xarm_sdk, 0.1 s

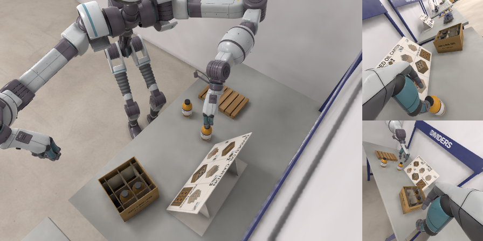R 710 -550 355, 0 0 -100, 56 83 0, 18, tips 22 31 153, 23 85 155, 9 54 92. L 727 124 166, 0 0 -100, -83 56 -1, 24, tips 21 -27 153, 22 -89 155, 9 -54 93. Base. Camera 1317 -330 1213, -51 27 -82, 46 89 1
right.set_servo_cartesian([709.6, -550.1, 355.5, -179.7, -0.1, 146.0])
right.set_gripper_position(127)
right.move_thumb(21.9, 31.4, 152.7)
right.move_index(22.7, 85.1, 154.8)
right.move_middle(9.0, 54.0, 92.4)
left.set_servo_cartesian([726.9, 124.1, 165.6, -179.7, 0.0, -124.3])
left.set_gripper_position(175)
left.move_thumb(21.4, -26.6, 153.2)
left.move_index(22.0, -89.2, 155.1)
left.move_middle(8.6, -53.7, 92.6)
base.move(0.0, 0.0, 0.0)

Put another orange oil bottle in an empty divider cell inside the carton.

right.set_servo_cartesian([710.3, -551.1, 354.9, -179.7, -0.2, 146.0])
right.set_gripper_position(124)
right.move_thumb(21.8, 31.6, 152.8)
right.move_index(22.7, 84.6, 154.8)
right.move_middle(8.9, 54.0, 92.2)
left.set_servo_cartesian([725.0, 130.3, 154.6, -180.3, 0.0, -124.3])
left.move_thumb(21.5, -26.4, 153.3)
left.move_index(21.9, -89.0, 155.0)
left.move_middle(8.6, -53.9, 92.1)
